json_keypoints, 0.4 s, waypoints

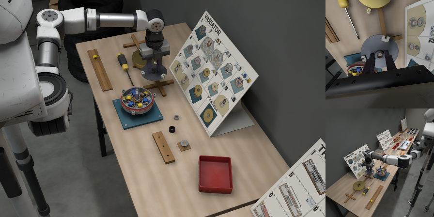R 675 313 948, 0 -1 -100, 100 -1 0, 27. Base. Camera 248 -831 1982, 26 64 -72, 93 -36 3
{"arm": {"points": [675.2, 314.0, 1067.5, 651.0, 313.4, 947.6, 698.4, 313.2, 947.4]}, "base": [0.0, 0.0, 0.000]}

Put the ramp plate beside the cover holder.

{"arm": {"points": [700.0, 342.9, 1019.0, 690.4, 342.3, 899.0, 710.4, 342.3, 899.1]}}
